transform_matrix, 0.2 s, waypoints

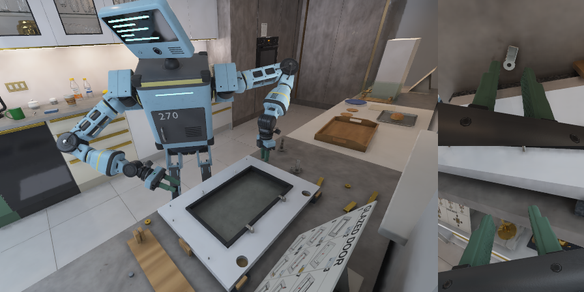R 344 -34 37, 28 88 -37, 95 -30 0, 40. L 189 430 42, 0 0 -100, 97 22 0, 26. Base. Camera 1066 128 610, -88 6 -47, 10 99 -5
right matrix: 0.111 0.954 0.280 0.344 0.356 -0.301 0.884 -0.034 0.928 0.001 -0.373 0.037; gripper: 0.040
left matrix: -0.225 0.974 0.003 0.189 0.974 0.225 0.003 0.430 0.002 0.003 -1.000 0.042; gripper: 0.026
base: 0.000 0.000 0.000

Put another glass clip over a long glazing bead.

right matrix: 0.112 0.954 0.279 0.344 0.364 -0.300 0.882 -0.034 0.925 0.003 -0.381 0.037
left matrix: -0.225 0.974 -0.001 0.187 0.974 0.225 0.003 0.429 0.003 -0.001 -1.000 0.041
base: 0.000 0.000 -0.001
